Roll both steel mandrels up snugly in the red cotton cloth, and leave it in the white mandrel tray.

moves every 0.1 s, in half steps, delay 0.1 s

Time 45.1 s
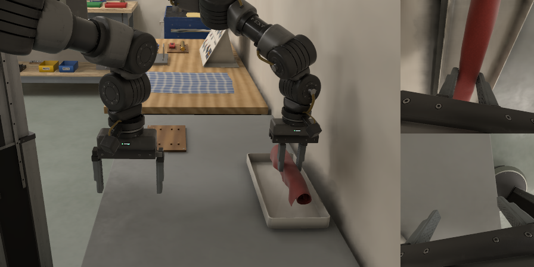C522 R465613439500600500400500498110e432518395 L557625486499600501400499495035e511528517

L484542499
L480528499498500498500
L474520498
L473516501
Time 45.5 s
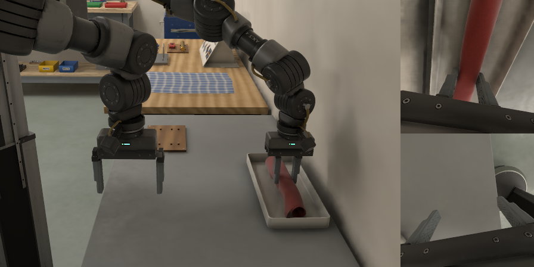C522 R465613439500600500400500498110e432518395 L555634486500600500400500495035e509534516

L477514502
L484512501
L488508498
L492504499
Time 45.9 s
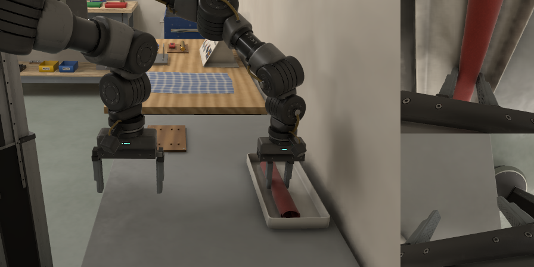C522 R465613439500600500400500498110e432518395 L551638486500600500400500495035e510535521

hold
hold
L500500500
hold
